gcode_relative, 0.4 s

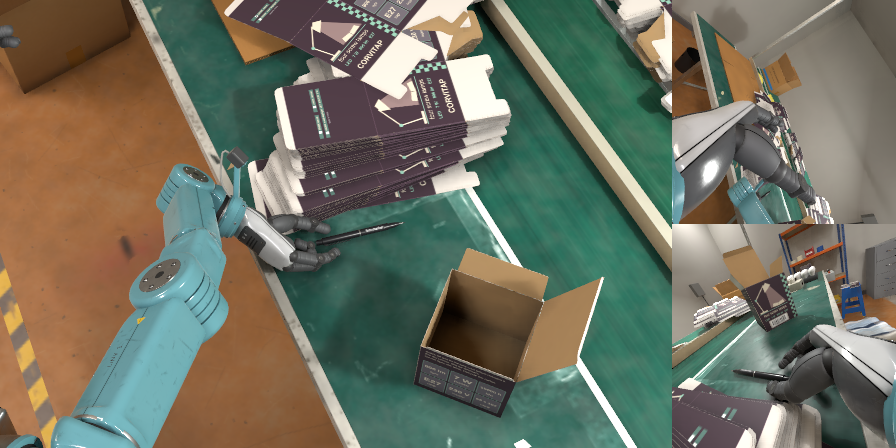R 610 -317 11, 57 -68 -47, -76 -65 0, 15, tips 16 26 124, 15 68 125, 6 44 75. L 517 83 371, 22 -96 17, -95 -17 27, 96, tips 15 12 123, 21 -106 124, 4 -106 125. Camera -46 -572 1289, 47 17 -87, 34 -94 0

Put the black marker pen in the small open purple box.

T1 G91 G1 X0.0 Y0.0 Z0.0 A0.0 B0.0 C0.0 S7.6
T1 M100 (thumb) -0.4 5.2 0.0
T1 M100 (index) 0.7 -3.9 -0.5
